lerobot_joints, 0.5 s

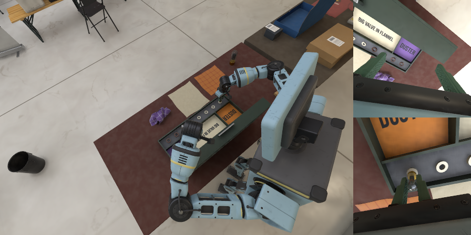R joints 83 61 -89 98 -102 75 -121, 449 -365 876, 0 0 -100, 34 94 0, 20. L joints 109 37 -65 109 104 -115 76, 397 170 1201, 0 0 -100, 0 100 0, 110. Torso joints 494. Base. Camera 265 395 2036, 31 -34 -89, -84 -54 -9
{"right_j1.pos": 83.1, "right_j2.pos": 60.6, "right_j3.pos": -89.2, "right_j4.pos": 98.0, "right_j5.pos": -102.3, "right_j6.pos": 75.1, "right_j7.pos": -121.1, "right_grip.pos": 18, "left_j1.pos": 108.6, "left_j2.pos": 37.2, "left_j3.pos": -65.1, "left_j4.pos": 109.5, "left_j5.pos": 104.3, "left_j6.pos": -114.7, "left_j7.pos": 76.4, "left_grip.pos": 100, "t1.pos": 493.7, "forward.pos": 0.0, "left.pos": 0.0, "turn_left.pos": 0.0}

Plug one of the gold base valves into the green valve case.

{"right_j1.pos": 82.3, "right_j2.pos": 60.2, "right_j3.pos": -89.4, "right_j4.pos": 97.2, "right_j5.pos": -102.8, "right_j6.pos": 74.1, "right_j7.pos": -121.2, "right_grip.pos": 14, "left_j1.pos": 108.6, "left_j2.pos": 37.2, "left_j3.pos": -65.1, "left_j4.pos": 109.4, "left_j5.pos": 104.3, "left_j6.pos": -114.7, "left_j7.pos": 76.4, "left_grip.pos": 100, "t1.pos": 493.6, "forward.pos": -0.1, "left.pos": 0.0, "turn_left.pos": 0.0}
